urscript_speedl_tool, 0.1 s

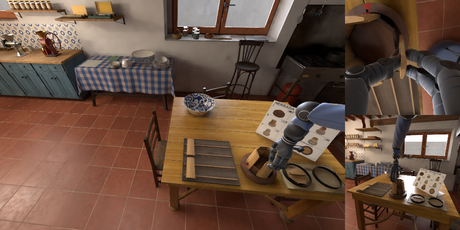R 559 742 423, -3 100 -8, -29 -8 -95, 3, tips 0 -12 176, 15 13 178, -15 14 177. Base. Camera 1738, 0 66 75, 100 1 0

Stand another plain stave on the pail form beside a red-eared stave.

speedl(in_tool([-0.080, 0.003, 0.000, 0.01, -0.08, 1.01]), a=5)
rq_move(255)
set_thumb([0.000, 0.020, -0.010])
set_index([0.000, -0.021, -0.014])
set_middle([0.000, -0.019, -0.004])
set_base([0.000, 0.000, 0.00])
